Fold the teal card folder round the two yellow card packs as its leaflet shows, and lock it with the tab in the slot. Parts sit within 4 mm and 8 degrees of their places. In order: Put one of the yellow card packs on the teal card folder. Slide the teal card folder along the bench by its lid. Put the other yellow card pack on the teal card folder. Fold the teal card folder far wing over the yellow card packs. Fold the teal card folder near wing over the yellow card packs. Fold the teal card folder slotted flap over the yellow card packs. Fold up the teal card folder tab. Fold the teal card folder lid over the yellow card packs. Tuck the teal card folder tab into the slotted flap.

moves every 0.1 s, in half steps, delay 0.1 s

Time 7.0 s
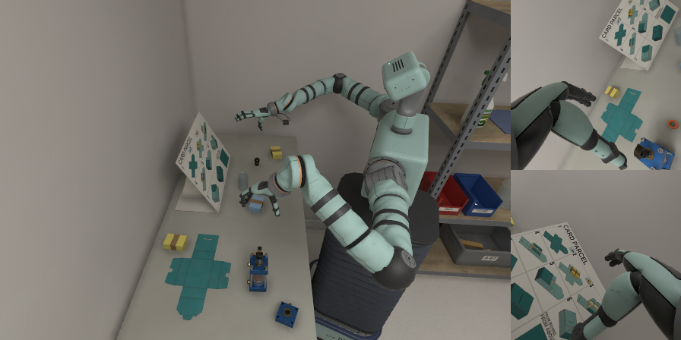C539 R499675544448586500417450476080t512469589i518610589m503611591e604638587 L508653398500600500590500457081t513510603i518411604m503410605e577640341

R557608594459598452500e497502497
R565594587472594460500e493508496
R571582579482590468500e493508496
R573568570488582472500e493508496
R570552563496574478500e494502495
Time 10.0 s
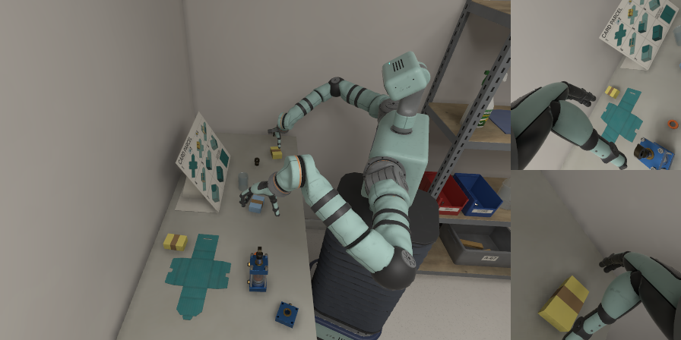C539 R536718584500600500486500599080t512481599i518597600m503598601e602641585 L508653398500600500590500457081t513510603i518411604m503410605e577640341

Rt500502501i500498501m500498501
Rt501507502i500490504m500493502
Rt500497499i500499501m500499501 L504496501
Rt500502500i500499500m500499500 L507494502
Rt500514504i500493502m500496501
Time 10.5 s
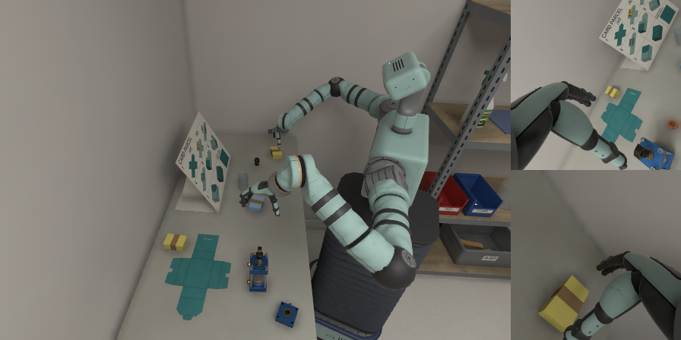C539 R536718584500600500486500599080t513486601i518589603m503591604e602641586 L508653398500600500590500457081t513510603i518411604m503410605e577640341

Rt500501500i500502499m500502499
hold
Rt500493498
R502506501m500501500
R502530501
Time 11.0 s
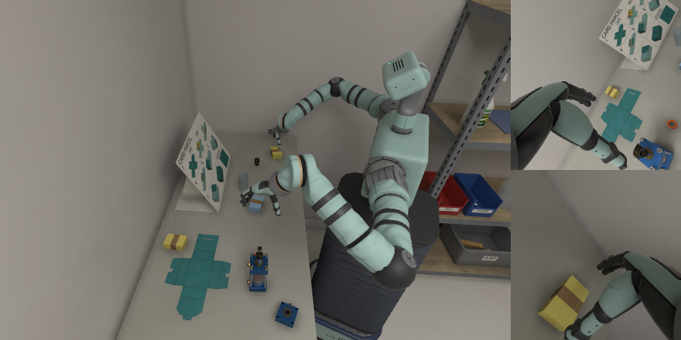C539 R536718584500600500486500599080t513487601i518592602m503594603e602641586 L508653398500600500590500457081t513510603i518411604m503410605e577640341

R502550501501500502500
R502556501
R502552499
R502540501
R502524499
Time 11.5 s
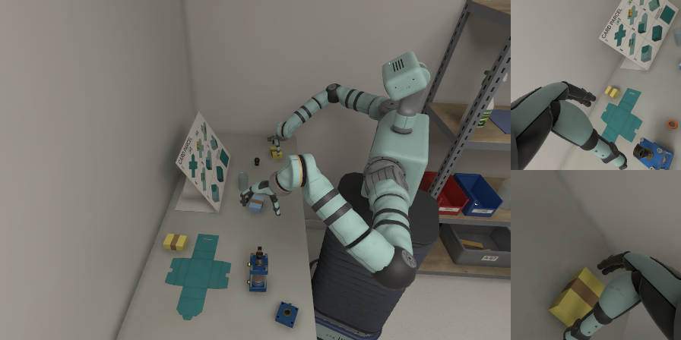C539 R536731584500600500486500599080t513485601i518593602m503594603e600649584 L508653398500600500590500457081t513510603i518411604m503410605e577640341

R504510501
hold
hold
Rt500501501m500499501
Rt500506503i500495503m500493502
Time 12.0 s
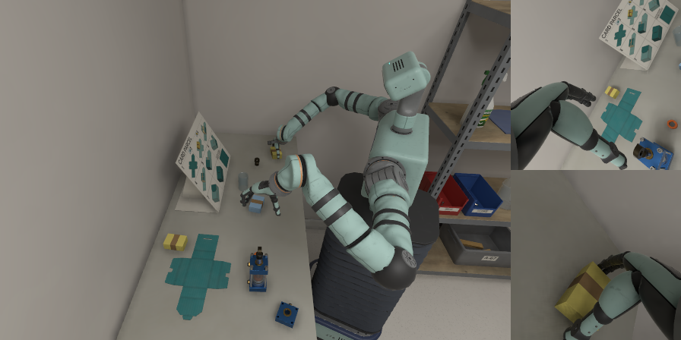C539 R536734584500600500486500599080t513485601i518593602m503594603e600652583 L508653398500600500590500457081t513510603i518411604m503410605e577640341

Rt500512503i500490503m500488502
Rt500513502i500488503m500488501
Rt500509501i500491501m500489500
Rt500502500i500498500m500498500
Rt500509502i500496501
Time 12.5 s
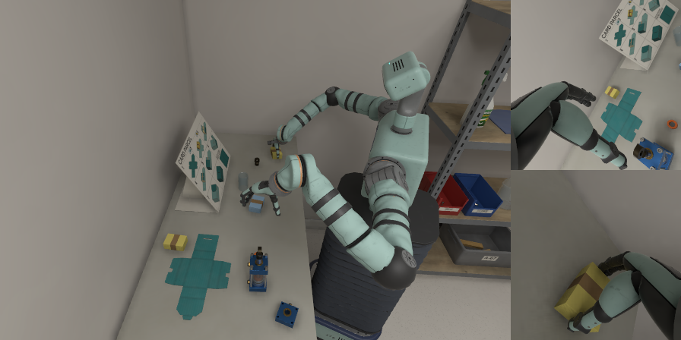C539 R536734584500600500486500599073t513496604i518582605m503582605e600652583 L508653398500600500590500457081t513510603i518411604m503410605e577640341

Rt500516502i500493501m500497500
R502496499t500520502i500489502m500495501
R502480499m500494500
R502454501t501518501i499488502m500493500
R510434497500492500500m500492500
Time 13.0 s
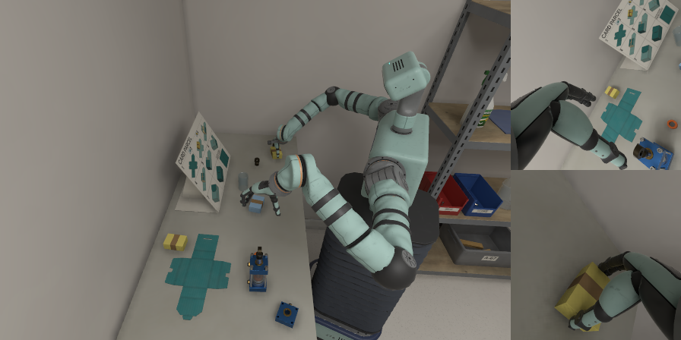C539 R536732584500600500486500599072t512498605i518582605m503583605e601649584 L508653398500600500590500457081t513510603i518411604m503410605e577640341

R518424489500480500500
R524428483500470500500
R531438476500460500500
R534446473499454498500
R536450473499454498500
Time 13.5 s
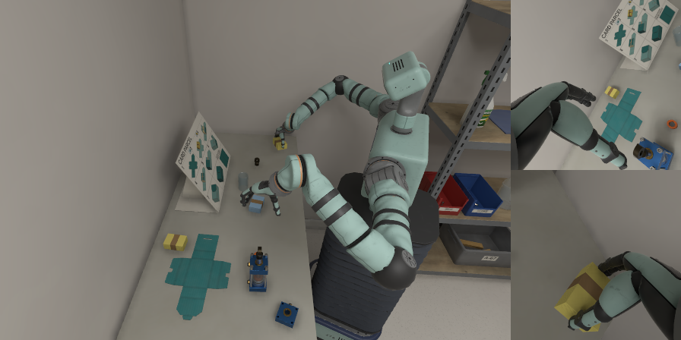C539 R541715580499600501465499594072t513498605i517582605m503582605e609639590 L508653398500600501590500457081t513510603i518411604m503410605e578640341

R533448472500454500500
R533448472500454500500
R534448473498454499500
R534448473498454499500
R525462480500468500500
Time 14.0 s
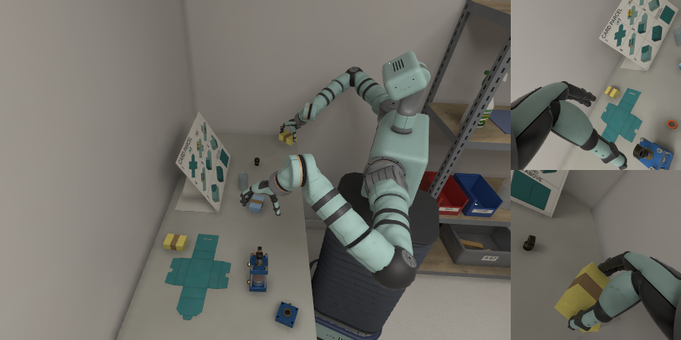C539 R549701572499600500428499570072t513498605i517582605m503582605e625631595 L508653398500600500590500457081t513510603i518411604m503410605e577640341

hold
hold
hold
hold
hold
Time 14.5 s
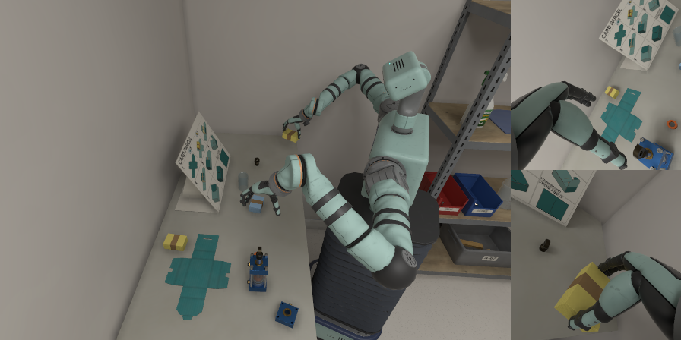C539 R552697570499600500419499559072t513498605i517582605m503582605e630629596 L508653398500600500590500457081t513510603i518411604m503410605e577640341

R506496500
L506496498
R504496499
R502496499
hold
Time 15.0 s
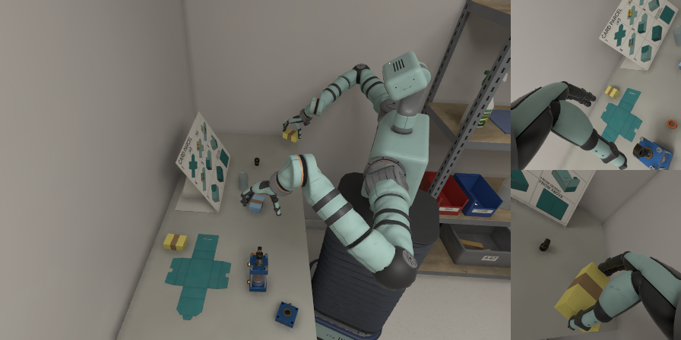C539 R553697570499600500419499559072t513498605i517582605m503582605e631629596 L509652398500600500590500457081t513510603i518411604m503410605e578640341

hold
E504501
E522504
E553509
E587514
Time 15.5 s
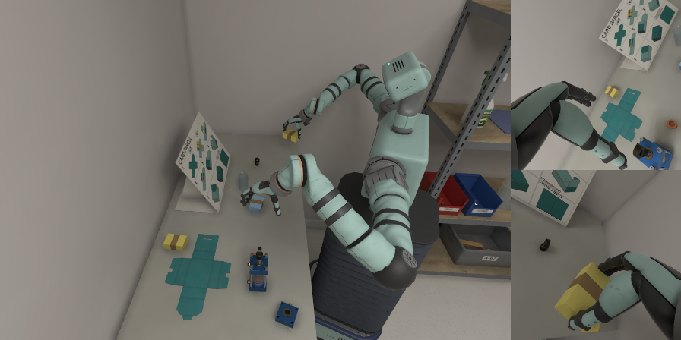C539 R553697570499600500419499559072t513498605i517582605m503582605e631629596 L509652398500600500590500457081t513510603i518411604m503410605e578640341

Rt499518501i500488501 E613518
E626520
E624520
E605517
E573512
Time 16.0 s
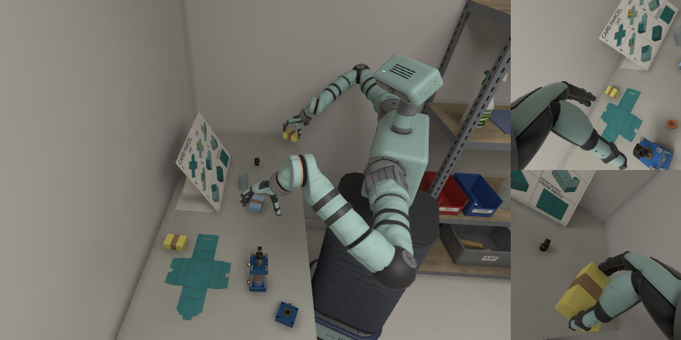C539 R553697570499600500419499559071t512498605i518582605m503582605e631629596 L508653398500600500590500457081t513510603i518411604m503410605e578640341

hold
hold
hold
Rt501518501
hold
hold
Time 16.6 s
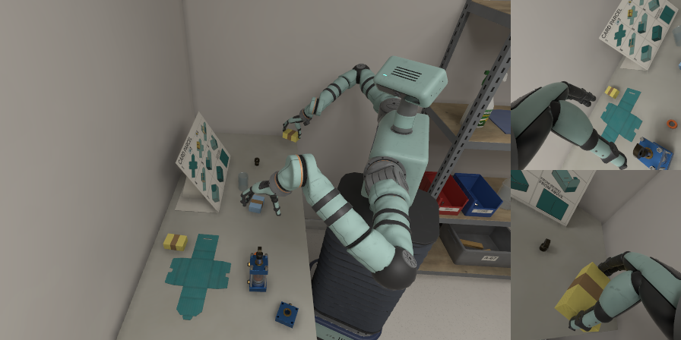C539 R553697570499600500419499559071t512498605i518582605m503582605e631629596 L508653398500600500590500457081t513510603i518411604m503410605e578640341

hold
B500503499
B498510496
B497520493
B496531489
R499492487501498498500 B494541485
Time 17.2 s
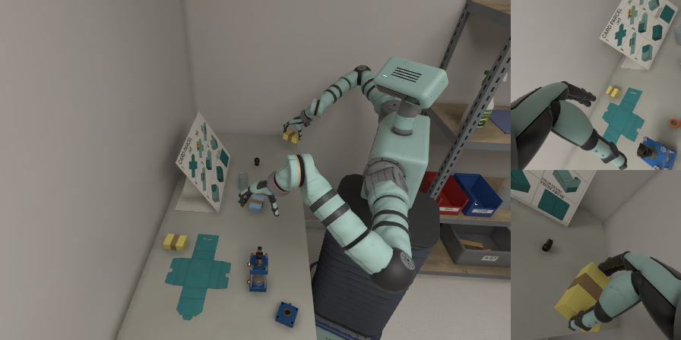C539 R553697566499600499420499560071t512498605i518582605m503582605e631629592 L506652396500600500589500455081t513510603i518411604m503410605e575640338

B493549483
B492556481
B492561479
B491563477
Rt502518501 B491564477
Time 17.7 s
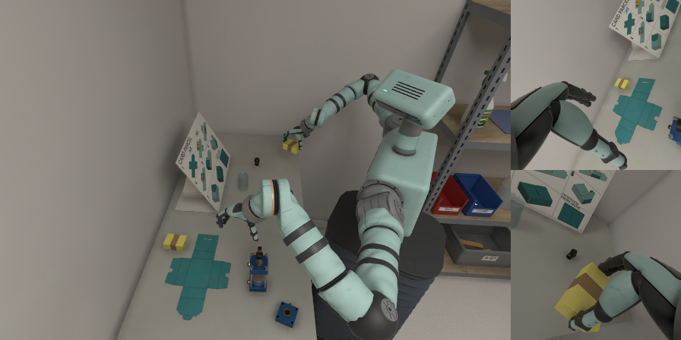C539 R550697539500600500425500566071t512498605i518582605m503582605e630629558 L489652373500600500585500448081t513510603i518411604m503410605e552640309

B492564477
B492561478
R500498500 B492556480
B493550483
B494542485
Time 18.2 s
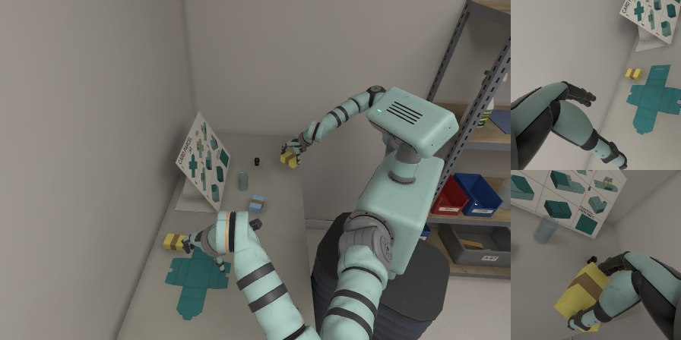C539 R545697514500600500430500572071t513498605i518582605m503582605e627629527 L471653353500600501581500441081t513510603i518411604m503410605e529640286

B495533488
B497522492
B499511496
hold
hold
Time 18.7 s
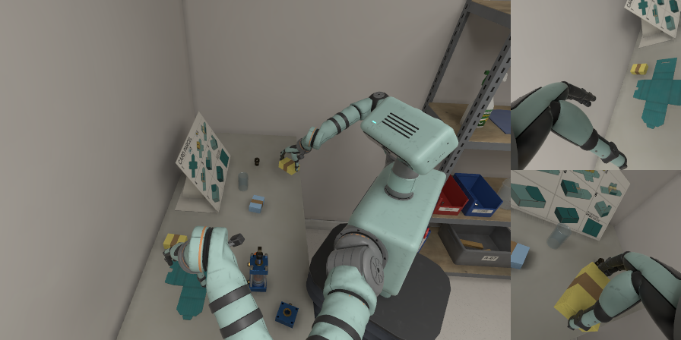C539 R543697506500600500432500574071t513498605i518582605m503582605e626629517 L465653347500600501579500439081t513510603i518411604m503410605e521639279

hold
L502498494500500500500
hold
Rt499518500 L500498496
hold
